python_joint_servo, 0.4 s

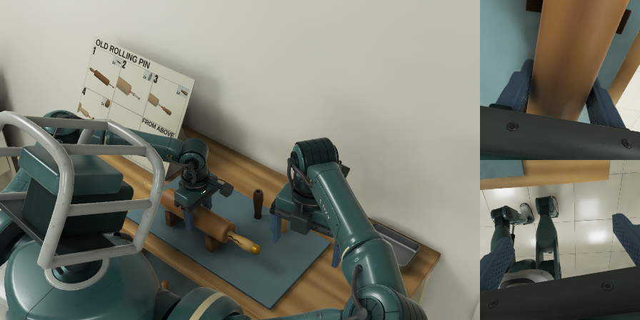R joints -8 127 37 118 -46 93 -136, 316 -272 1161, 0 0 -100, 0 -100 0, 110. L joints 98 25 -105 91 -83 78 -34, 483 85 913, 0 0 -100, -99 16 0, 54. Torso joints 374. Base. Camera -371 -533 1957, 67 39 -63, 50 -87 -1
right.servo_j([-0.133, 2.209, 0.650, 2.064, -0.796, 1.621, -2.367])
right.gripper.move(0.110)
left.servo_j([1.703, 0.435, -1.839, 1.590, -1.454, 1.355, -0.602])
left.gripper.move(0.054)
torso.move(0.374)
base.move(0.000, 0.000, 0.000)

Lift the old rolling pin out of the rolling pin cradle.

right.servo_j([-0.132, 2.209, 0.650, 2.066, -0.796, 1.621, -2.366])
left.servo_j([1.738, 0.458, -1.798, 1.602, -1.411, 1.385, -0.614])
left.gripper.move(0.044)
